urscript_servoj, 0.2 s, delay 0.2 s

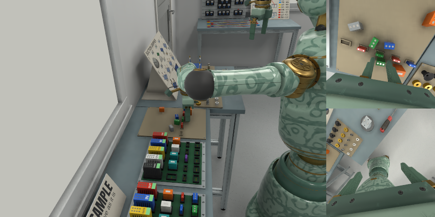R joints 142 35 -92 111 -93 120 -143, 393 -123 304, 0 0 -100, 0 -100 0, 110. L joints 119 63 -121 114 115 -86 116, 462 321 24, 0 0 -100, 66 -75 0, 33. Torso joints 235. Base. Camera -103 999 621, 62 -58 -53, -71 -70 -6
servoj([2.4782, 0.6041, -1.6140, 1.9314, -1.6259, 2.0900, -2.4969]) # right
rq_move(0) # right
servoj([2.0754, 1.1007, -2.1041, 1.9905, 2.0135, -1.5065, 2.0204]) # left
rq_move(179) # left
set_torso([0.235])
set_base([0.000, 0.000, 0.0000])

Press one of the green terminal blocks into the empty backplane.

servoj([2.0726, 1.1055, -2.1021, 1.9920, 2.0076, -1.5023, 2.0115]) # left
rq_move(255) # left
set_base([0.000, 0.000, -0.0003])
